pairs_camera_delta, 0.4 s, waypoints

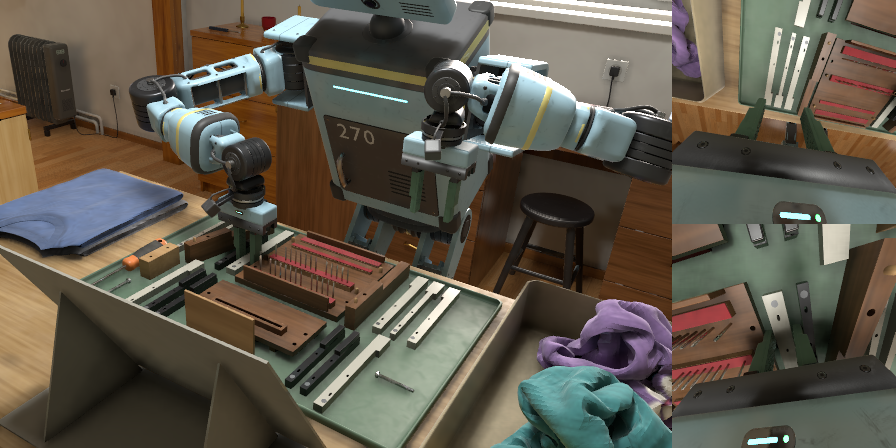R -177 64 1258, -5 89 45, -85 -28 45, 25. L 161 -25 1049, -6 89 45, -85 -28 45, 50. Base. Camera 649, 5 -89 -44

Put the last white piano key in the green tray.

R: position x=+2 y=-17 z=-9 | L: position x=+0 y=+0 z=+0 | base forward=+0 left=+0 turn_left=+0.0
